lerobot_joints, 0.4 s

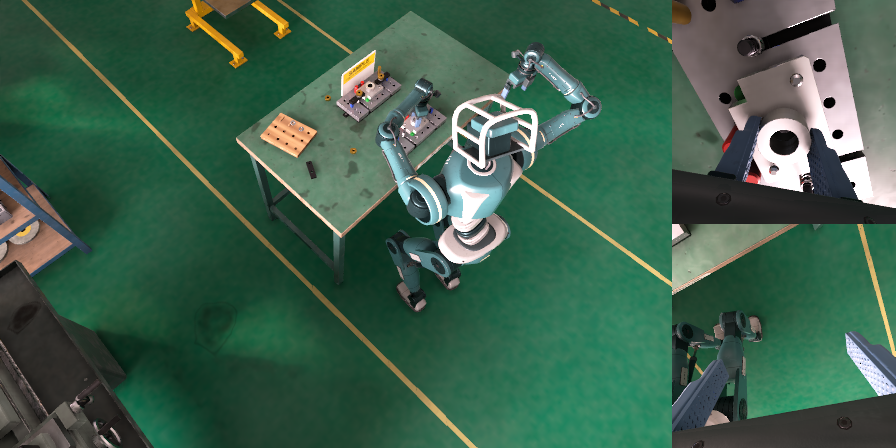R joints 40 101 -6 118 -64 115 -151, 269 -419 266, 0 0 -100, 0 -100 0, 110. L joints 92 -8 -93 61 -87 88 -41, 480 -108 74, 0 0 -100, -94 34 0, 43. Torso joints 325. Base. Camera -442 899 1668, 38 -24 -90, -53 -85 0
{"right_j1.pos": 40.5, "right_j2.pos": 101.4, "right_j3.pos": -6.4, "right_j4.pos": 117.9, "right_j5.pos": -64.0, "right_j6.pos": 115.2, "right_j7.pos": -151.0, "right_grip.pos": 100, "left_j1.pos": 91.9, "left_j2.pos": -8.2, "left_j3.pos": -92.7, "left_j4.pos": 60.8, "left_j5.pos": -86.9, "left_j6.pos": 88.4, "left_j7.pos": -40.9, "left_grip.pos": 39, "t1.pos": 325.1, "forward.pos": 0.0, "left.pos": 0.0, "turn_left.pos": 0.0}

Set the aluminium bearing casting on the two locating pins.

{"right_j1.pos": 40.5, "right_j2.pos": 101.5, "right_j3.pos": -6.4, "right_j4.pos": 117.9, "right_j5.pos": -64.0, "right_j6.pos": 115.3, "right_j7.pos": -151.0, "right_grip.pos": 100, "left_j1.pos": 91.9, "left_j2.pos": -8.2, "left_j3.pos": -92.7, "left_j4.pos": 60.7, "left_j5.pos": -86.9, "left_j6.pos": 88.4, "left_j7.pos": -41.0, "left_grip.pos": 51, "t1.pos": 325.2, "forward.pos": 0.0, "left.pos": 0.0, "turn_left.pos": 0.0}
